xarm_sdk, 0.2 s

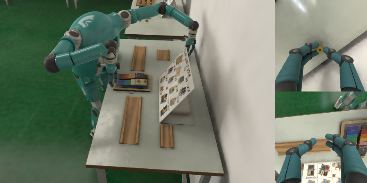R 433 -246 998, 0 1 -100, -57 82 0, 23, tips 0 -21 145, 12 19 146, -12 20 147. L 500 519 883, 0 0 -100, 17 98 0, 9, tips 0 13 144, 12 -13 146, -12 -13 145. Base. Camera 1231 -956 1813, -50 58 -64, 75 66 1
right.set_servo_cartesian([433.5, -246.0, 997.6, 179.8, 0.4, -145.1])
right.set_gripper_position(158)
right.move_thumb(0.0, -21.0, 145.2)
right.move_index(11.5, 19.3, 146.3)
right.move_middle(-11.5, 19.7, 146.6)
left.set_servo_cartesian([499.6, 519.2, 882.9, 179.8, 0.1, 169.9])
left.set_gripper_position(60)
left.move_thumb(0.0, 13.1, 144.1)
left.move_index(11.5, -13.2, 145.9)
left.move_middle(-11.5, -12.8, 145.5)
base.move(0.0, 0.0, 0.0)

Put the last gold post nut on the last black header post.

right.set_servo_cartesian([433.5, -245.7, 997.4, 179.8, 0.4, -145.1])
right.set_gripper_position(162)
right.move_thumb(0.0, -21.4, 145.3)
right.move_index(11.5, 19.8, 145.9)
right.move_middle(-11.5, 19.6, 146.7)
left.set_servo_cartesian([500.0, 518.8, 892.3, 179.8, 0.1, 169.9])
left.set_gripper_position(0)
left.move_thumb(0.0, 6.1, 141.1)
left.move_index(11.5, -6.5, 143.6)
left.move_middle(-11.5, -7.0, 143.4)
base.move(0.1, -0.2, 0.0)
